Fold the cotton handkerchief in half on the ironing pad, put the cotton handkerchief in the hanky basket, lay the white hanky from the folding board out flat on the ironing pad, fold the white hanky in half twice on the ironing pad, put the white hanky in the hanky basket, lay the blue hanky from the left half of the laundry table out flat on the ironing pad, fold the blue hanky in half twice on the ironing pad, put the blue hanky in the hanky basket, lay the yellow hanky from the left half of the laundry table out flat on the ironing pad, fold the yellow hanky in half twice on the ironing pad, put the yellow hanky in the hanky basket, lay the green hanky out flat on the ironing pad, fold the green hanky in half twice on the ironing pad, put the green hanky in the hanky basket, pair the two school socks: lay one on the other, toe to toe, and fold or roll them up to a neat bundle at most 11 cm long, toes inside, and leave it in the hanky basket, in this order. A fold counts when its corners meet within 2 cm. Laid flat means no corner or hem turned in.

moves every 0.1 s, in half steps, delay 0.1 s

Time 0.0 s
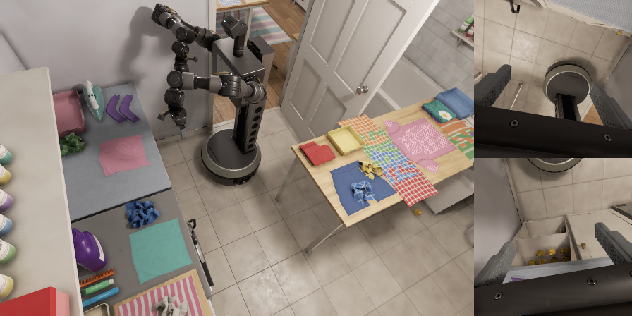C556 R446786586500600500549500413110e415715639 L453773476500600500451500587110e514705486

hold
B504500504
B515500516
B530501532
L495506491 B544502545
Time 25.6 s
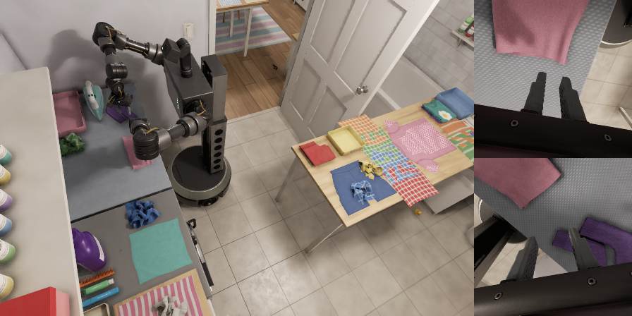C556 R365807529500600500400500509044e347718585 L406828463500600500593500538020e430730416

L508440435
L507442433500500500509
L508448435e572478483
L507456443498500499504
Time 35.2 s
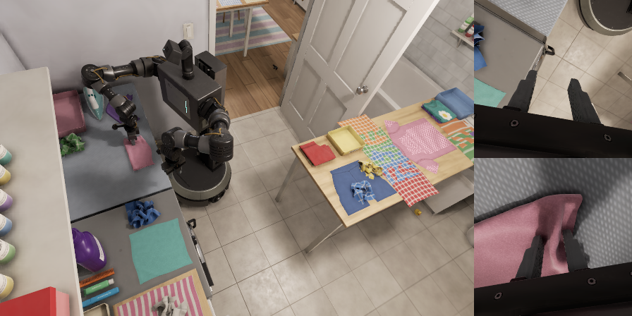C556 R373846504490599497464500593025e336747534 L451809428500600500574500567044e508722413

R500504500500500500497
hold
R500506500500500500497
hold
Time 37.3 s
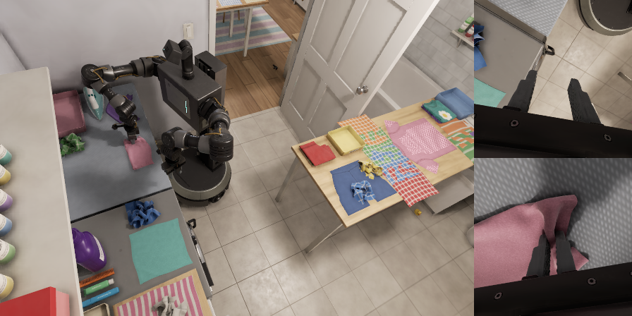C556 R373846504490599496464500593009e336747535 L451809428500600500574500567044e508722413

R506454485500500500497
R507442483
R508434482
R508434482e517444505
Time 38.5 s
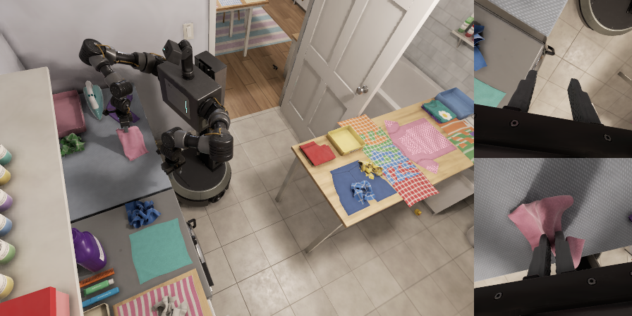C556 R372809498490599496464500593008e343717544 L451809428500600500574500567044e508722413

R480436507
R476442511
R464450518499498502500e501466548
R453458524e507460555
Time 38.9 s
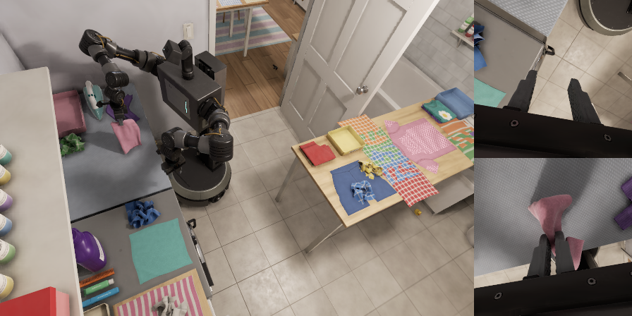C556 R368796500490599496464500593008e344710553 L451809428500600500574500567044e508722413

R447466528e502468557
R446472529499500502500
R446476531499498502500
R444476531501498503500
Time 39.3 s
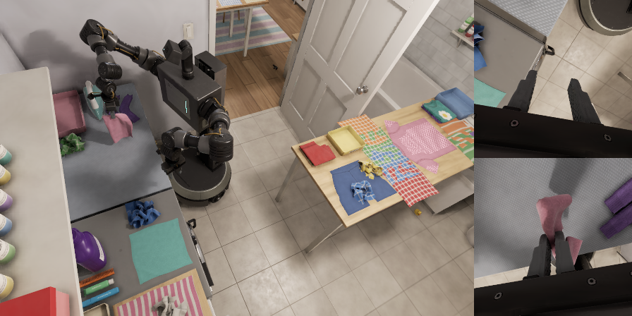C556 R357789506489599495463501593008e344704564 L451809428500600500574500567044e508722413

R441476532500498504500
R444476531498498504500
R446478531e503484549
R446478529499498502500e511478546
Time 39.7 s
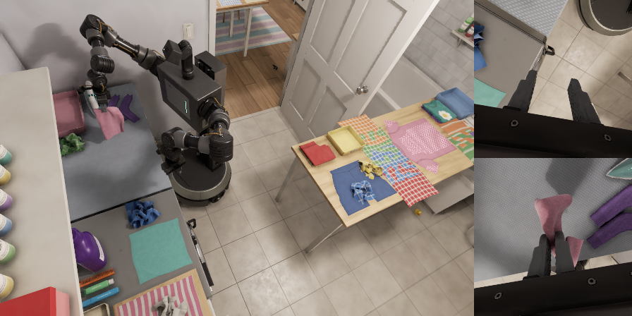C556 R344784513488599494461500592008e341702577 L451809428500600500574500567044e508722413

R449478528e507486540
R455480524499498502500
R466486518
R475490513501500503500
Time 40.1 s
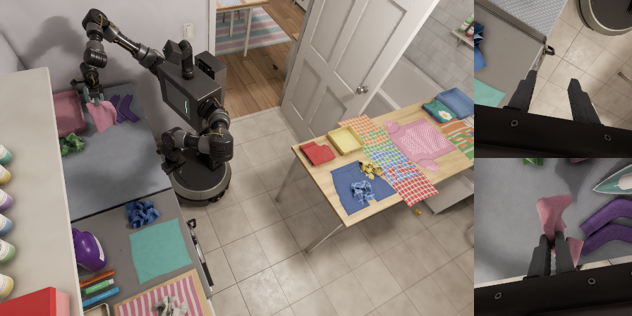C556 R335780518487599494460501592008e342701583 L451809428500600500574500567044e508722413

R488494508501500503500
hold
hold
hold
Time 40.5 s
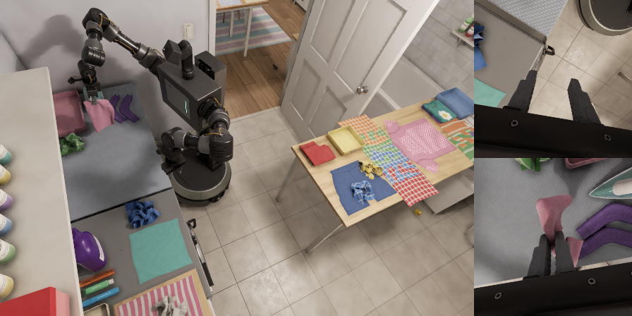C556 R333779519486599494460500592008e342701585 L451809428500600500574500567044e508722413

hold
hold
R500500500
hold
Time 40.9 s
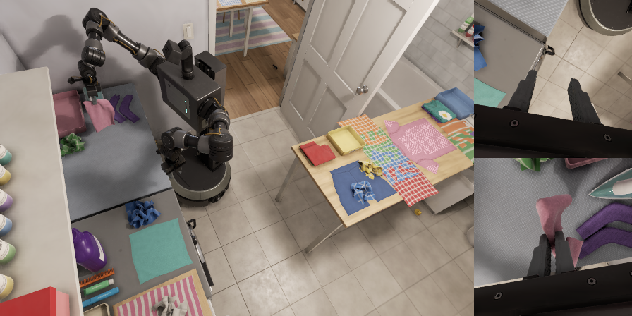C556 R333780519486599494460500592008e342701585 L451809428500600500574500567044e508722413

hold
hold
hold
hold
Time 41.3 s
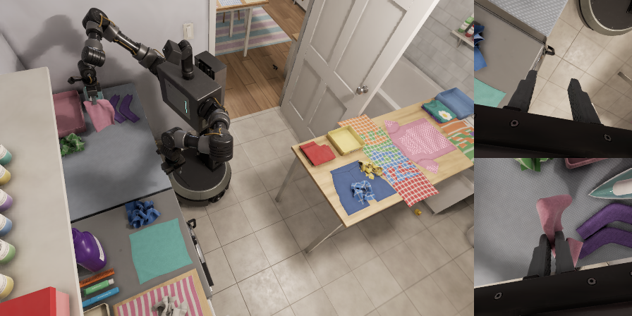C556 R333780519486599494460500592008e342701585 L451809428500600500574500567044e508722413

hold
R483498504
R465496507499500502500
R446494510498498504500
R435494514498498504500
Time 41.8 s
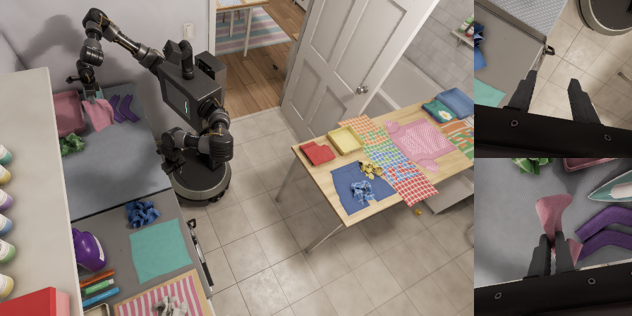C556 R330779520485599494460500592008e341701586 L451809428500600500574500567044e508722413

R430492516498498504500
R429492514
R430492512498500504500
R428494511498502506500e496504505
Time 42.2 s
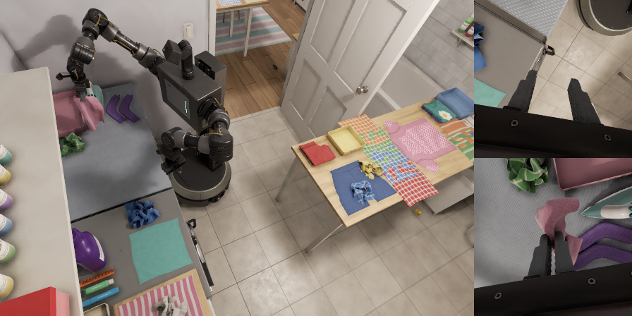C556 R316778523484598492458500591007e339703588 L451809428500600500574500567044e508722413

R428496506497504503500
R428496502497508501500
R428500496497512501500
R430502492497514501500
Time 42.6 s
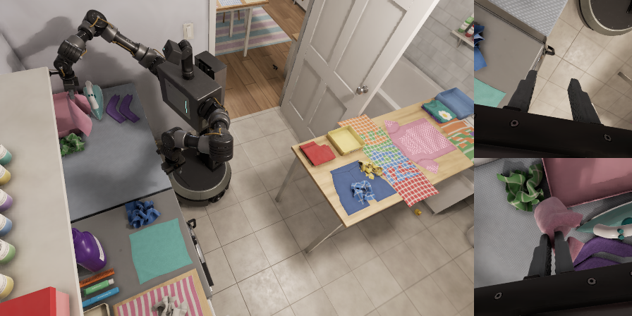C556 R301777524482598491461501592007e338705587 L451809428500600500574500567044e508722413

R430502490497516501500
R428502491497516501500
R428502491496516498500
R430506492496514498500
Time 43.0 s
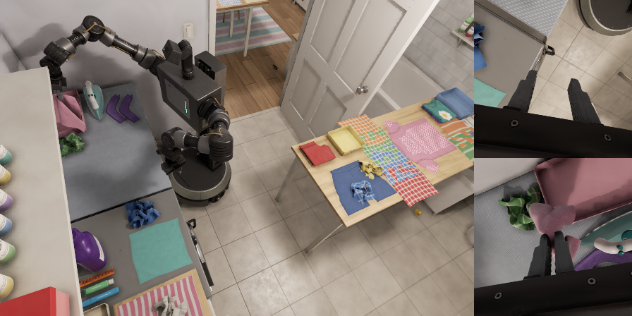C556 R286777523481598491471503596007e336709579 L451809428500600500574500567044e508722413

R440520494497512501500
R453536498499510502500
R471548501
R488552503
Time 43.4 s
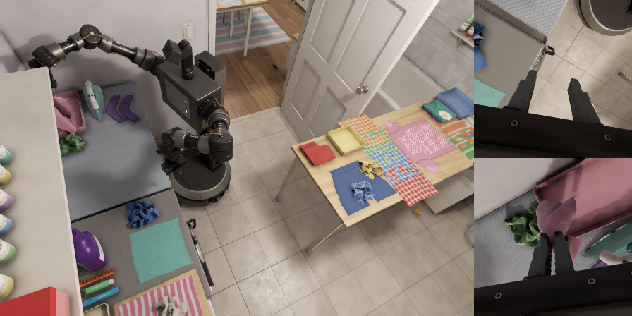C556 R274781522482598491480505598007e333715570 L451810428500600500574500567044e508722413

R498544506
R500532504
R500526506
R497526507e487520516
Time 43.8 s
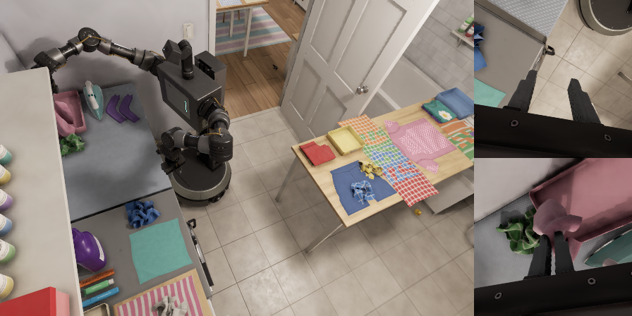C556 R272790522481598491481505598007e330719572 L451809428500600500574500567044e508722413

R493532510e481530518
R489540515e479536519
R488544519
R489544521500498500500
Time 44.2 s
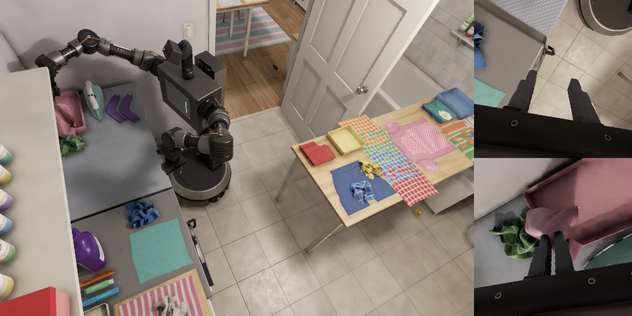C556 R271797524481598491481505598007e326725576 L451809428500600500574500567044e508722413

R487540525500494500500
R486538527500492500500e483532525
R485536531502494501500
R485536531502492501500
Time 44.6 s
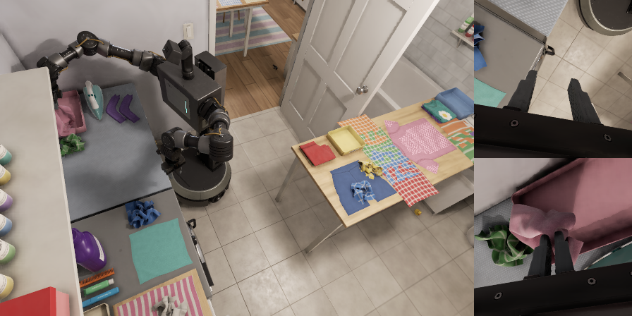C556 R268806529481598491477505597007e323730580 L451809428500600500574500567044e508722413

R485536531502492501500
R485536531502492501500
R486536529501492503500e488530523
R486536529501492503500e489532526
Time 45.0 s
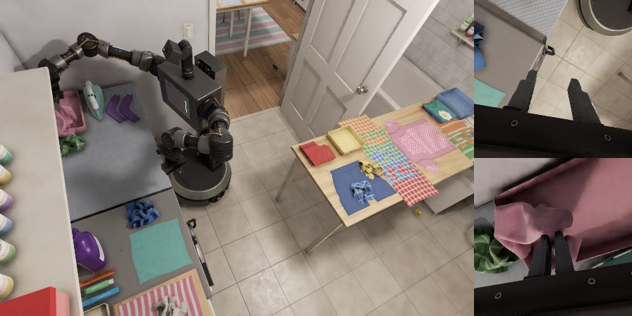C556 R264814536481598491471503596007e320737586 L451809428500600500574500567044e508722413

R484536532500494500500e490530524
R484536532500494500500e491526520
R485536531502494501500e493528521
R487536531502492501500e492530518
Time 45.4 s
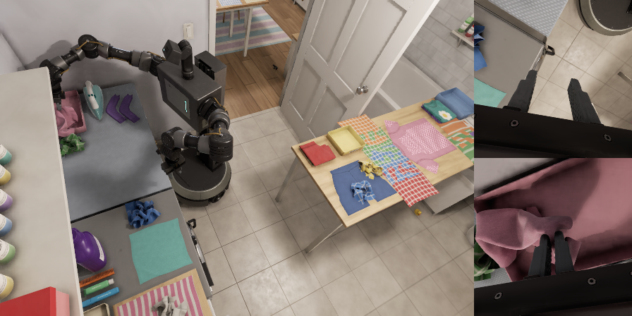C556 R261822543481598491467502594007e319743590 L451809428500600500574500567044e508722413

R485534531502492501500
R484534532502494501500
R485536531502494501500e495532517
R487536531500494500500
